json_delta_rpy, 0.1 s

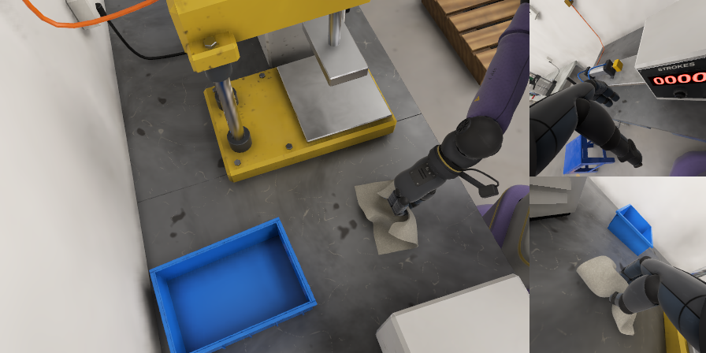R 226 -407 52, -1 0 -100, 72 -70 0, 0, tips 17 38 104, 26 48 106, 7 48 106. L 353 -42 226, -8 0 -100, -100 0 8, 83, tips 17 11 104, 26 -92 107, 7 -92 107. Camera 618 -421 868, -35 -30 -89, -48 87 -11

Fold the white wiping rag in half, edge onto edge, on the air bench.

{}
